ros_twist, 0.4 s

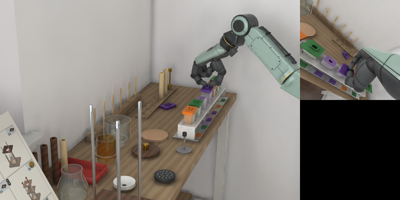R 463 221 104, 10 -11 -99, 68 73 -2, 0, tips 22 41 129, 24 67 131, 8 53 81, -14 50 72. Base. Camera -1054 955 681, 88 -30 -35, -32 -95 1

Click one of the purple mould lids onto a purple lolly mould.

twist: {linear: {x: 0.000, y: 0.000, z: -0.014}, angular: {x: 0.00, y: 0.00, z: 0.00}}
gripper: {position: 0.000}
thumb: {thumb_x: 0.000, thumb_y: 0.000, thumb_z: 0.000}
index: {index_x: 0.000, index_y: 0.000, index_z: 0.000}
middle: {middle_x: 0.000, middle_y: 0.000, middle_z: 0.000}
ring: {ring_x: 0.000, ring_y: 0.000, ring_z: 0.000}
cmd_vel: {linear: {x: 0.000, y: 0.000}, angular: {z: 0.000}}
